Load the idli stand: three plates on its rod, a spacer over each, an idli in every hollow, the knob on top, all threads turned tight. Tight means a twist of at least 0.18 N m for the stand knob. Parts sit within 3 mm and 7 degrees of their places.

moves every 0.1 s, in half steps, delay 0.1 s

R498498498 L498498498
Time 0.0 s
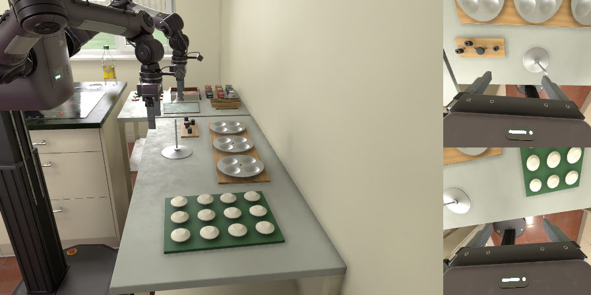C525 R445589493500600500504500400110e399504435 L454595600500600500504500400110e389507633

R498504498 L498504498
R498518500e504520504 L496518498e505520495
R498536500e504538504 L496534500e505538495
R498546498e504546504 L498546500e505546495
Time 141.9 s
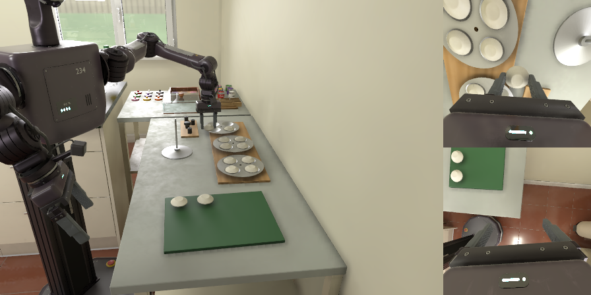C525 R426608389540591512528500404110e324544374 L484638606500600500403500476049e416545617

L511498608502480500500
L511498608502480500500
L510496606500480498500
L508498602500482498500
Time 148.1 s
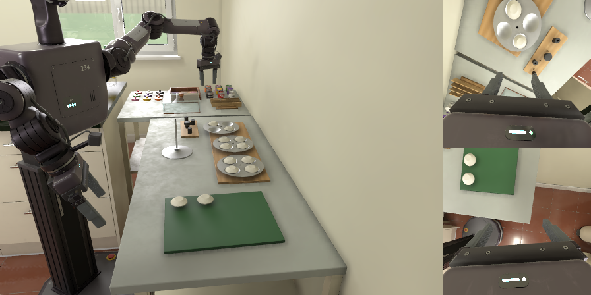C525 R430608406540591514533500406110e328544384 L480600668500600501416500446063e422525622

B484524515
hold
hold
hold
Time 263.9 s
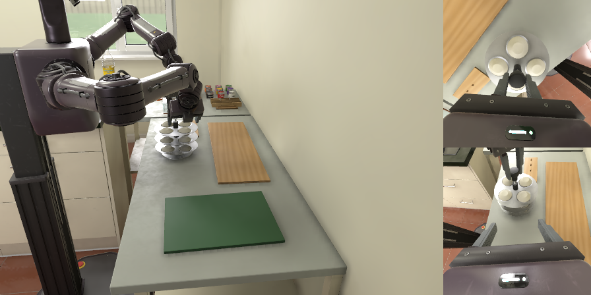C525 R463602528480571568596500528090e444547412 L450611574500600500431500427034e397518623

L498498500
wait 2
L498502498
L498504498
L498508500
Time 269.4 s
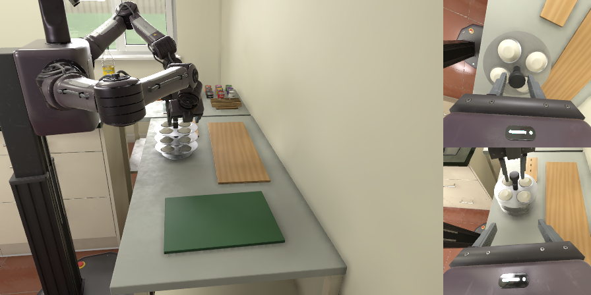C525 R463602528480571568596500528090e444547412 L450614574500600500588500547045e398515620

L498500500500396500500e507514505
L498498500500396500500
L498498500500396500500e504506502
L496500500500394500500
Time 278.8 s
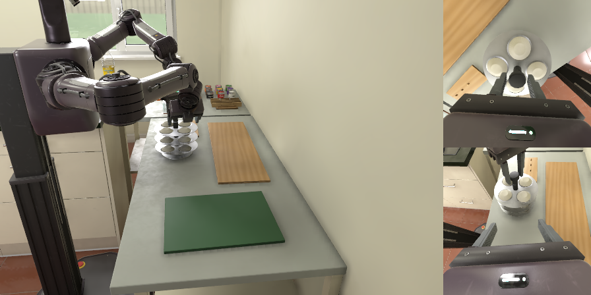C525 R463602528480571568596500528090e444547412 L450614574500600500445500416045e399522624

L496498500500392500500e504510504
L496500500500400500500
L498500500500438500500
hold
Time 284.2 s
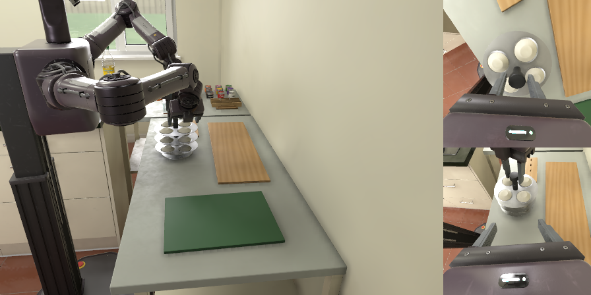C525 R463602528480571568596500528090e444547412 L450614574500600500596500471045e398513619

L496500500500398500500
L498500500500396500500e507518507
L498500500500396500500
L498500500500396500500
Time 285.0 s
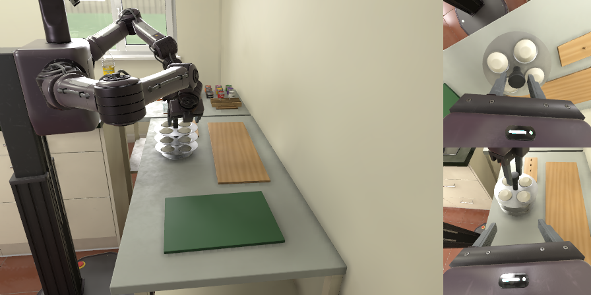C525 R463602528480571568596500528090e444547412 L450614574500600500529500596045e399521623

L498500500500396500500e502498498
L498498500500396500500e501490494
L496498498500396500500
L496500498500396500500e504498496
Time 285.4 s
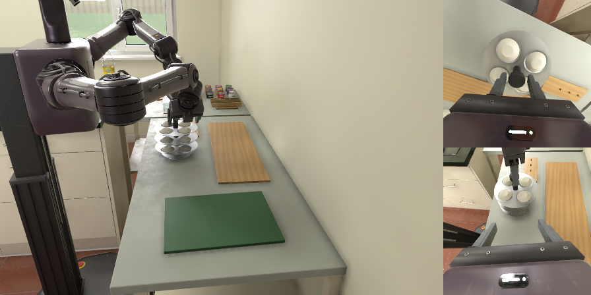C525 R463602528480571568596500528090e444547412 L450614574500600500453500588045e399522624

L498500500500396500500e501490492
L498498500500398500500
L496498500500396500500e504504500
L498498502500396500500e504496496
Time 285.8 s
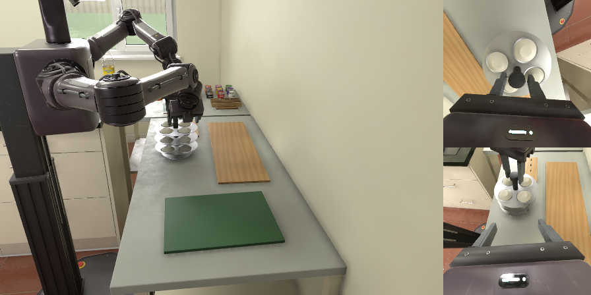C525 R463602528480571568596500528090e444547412 L450614573500600500404500529045e399522624

L498498500500396500500
L496500500500396500500e506510499
L498500500500396500500e503494494
L498498500500396500500
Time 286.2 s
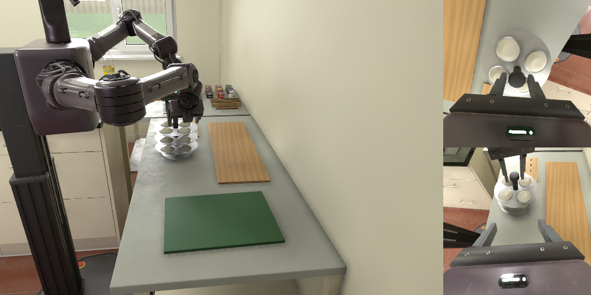C525 R463602528480571568596500528090e444547412 L450614574500600500412500453045e399523624

L498498500500396500500e504508502
L496500500498404500500e501496494
L498500500500440500500
hold
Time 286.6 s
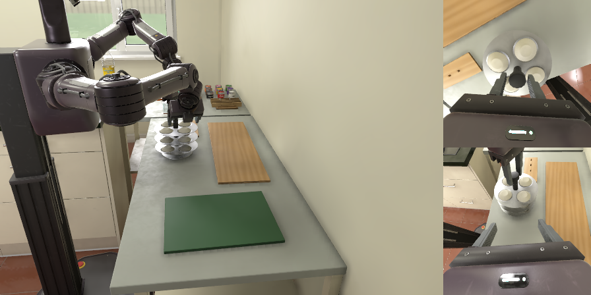C525 R463602528480571568596500528090e444547412 L450614574500600500465500406045e399522624

L498498500500498500500
L496498500500500500487
hold
hold
hold
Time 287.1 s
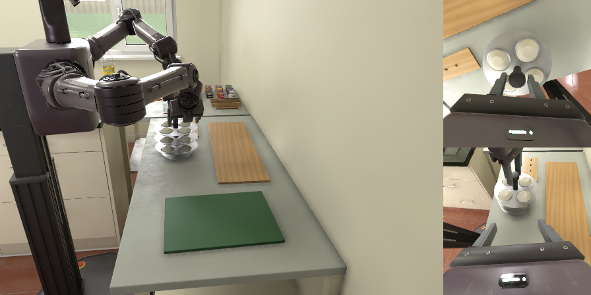C525 R463602528480571568596500528090e444547412 L450614573500600500469500405045e399521623

hold
hold
L498500500500502500490
L498504500500514500500
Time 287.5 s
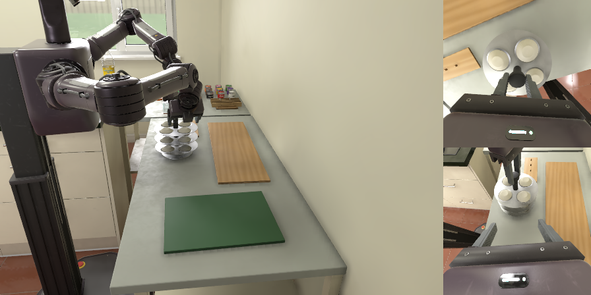C525 R463602528480571568596500528090e444547412 L450614573500600500469500405034e399521623

L498508500500530500500e504494496
L498508500500562500500e503490492
L498508500500590500500e501488492
L498508500500602500500e501488490
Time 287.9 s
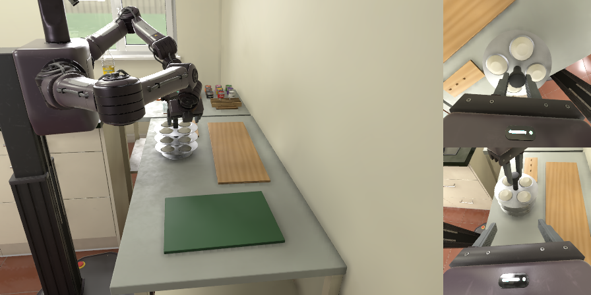C525 R463602528480571568596500528090e444547412 L450614574500600500439500421034e399520622

L498508500500604500500e501486490
L498508500500606500500e501486488
L498508500500606500500e501484488
L498508500500606500500e503486488
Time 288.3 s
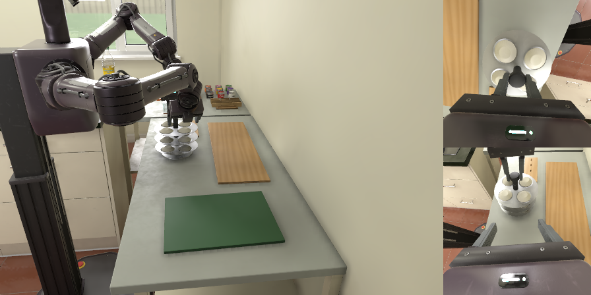C525 R463602528480571568596500528090e444547412 L450614574500600500401500487034e398516620

L496508500500606500500
L496508500500606500500e506504497
L496508500500606500500
L496508500500606500500e506506499
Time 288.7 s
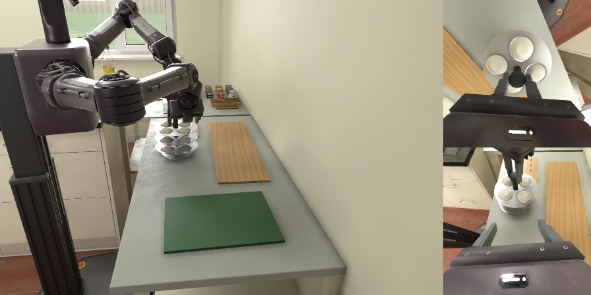C525 R463602528480571568596500528090e444547412 L450614574500600500421500561034e398514619

L496508500500606500500e506506499
L496508500500604500500
L496508500500604500500e506506501
L496508500500606500500e506506501
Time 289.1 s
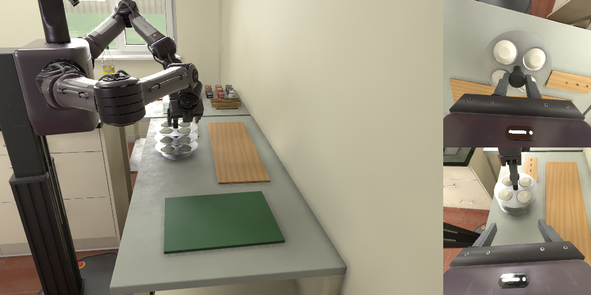C525 R463602528480571568596500528090e444547412 L450614573500600500487500599034e398513618

L494508501500606500500e504502498
L494508501500606500500e504508502
L494508503500606500500
L496508502500606500500e506504499
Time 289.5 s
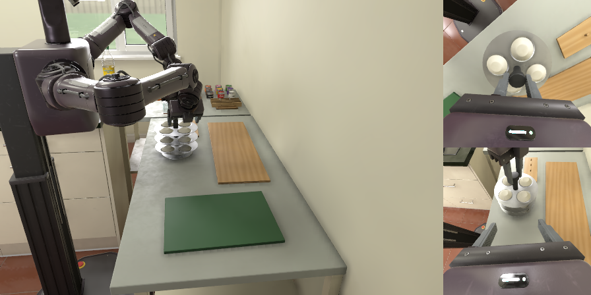C525 R463602527480571568596500528090e444547412 L450614573500600500561500579034e398514619

L496506502500606500500e508506499
L496506502500604500500
L496506502500604500500e506506499
L496506502500606500500
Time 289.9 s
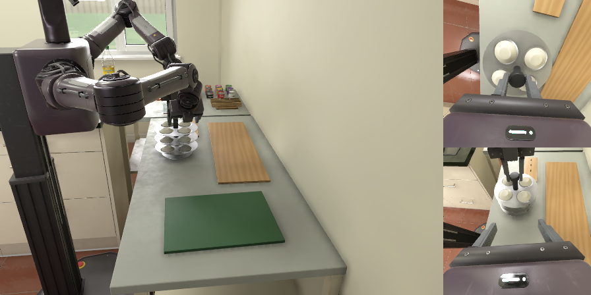C525 R463602527480571568596500528090e444547412 L450614573500600499599500513034e398513618

L496506502500606500500
L496506502500606498500
L498506502500598498500
L498506502500562498500
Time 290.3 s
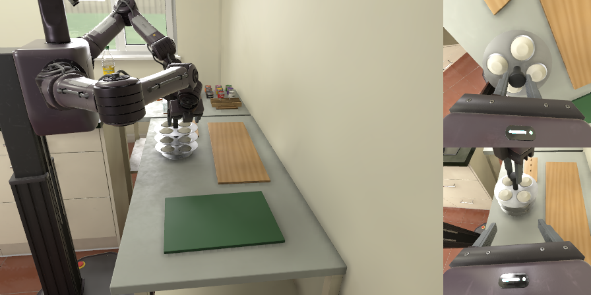C525 R463602527480571568596500528090e444547412 L450615573500600500579500439034e397511617

hold
hold
L498506502500502500500
hold
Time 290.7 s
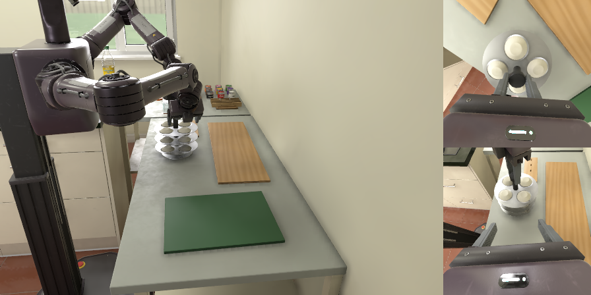C525 R463602527480571568596500528090e444547412 L450615573500600500567500426034e397510616

hold
L498502502500500500511
L498500502500498500500
L498498502500486500500
L498500502500468498500
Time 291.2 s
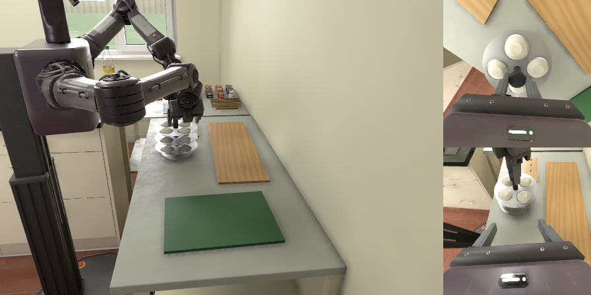C525 R463602528480571568596500528090e444547412 L450615573500600500568500427034e397510616

L498500502500438500500
L496500500500410500500
L496498500500398500500
L498498500500396500500e507516507
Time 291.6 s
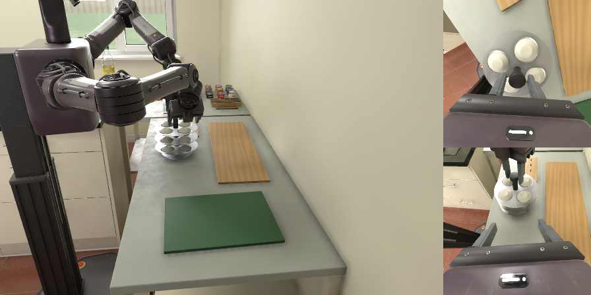C525 R463602528480571568596500528090e444547412 L450615573500600500596500471045e398513618

L498500500500396500500
L496500500500396500500
L496500500500398500500
L498498500500398500500
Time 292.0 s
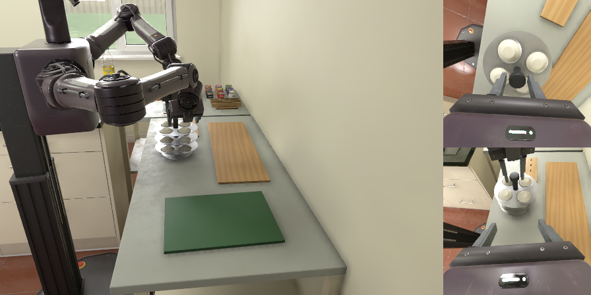C525 R463602528480571568596500528090e444547412 L450615574500600500588500547045e398517621

L498498500500396500500e506514503
L498500500500396500500
L498500500500396500500
L498500500500396500500
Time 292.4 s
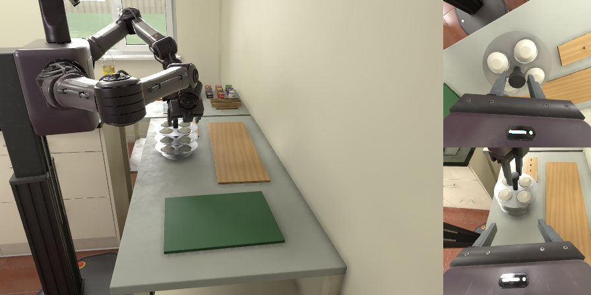C525 R463602528480571568596500528090e444547412 L450615573500600500530500596045e399521623

L498498500500396500500e504508502
L496498500500396500500e501490494
L496498500500396500500
L498500498500396500500e506508499
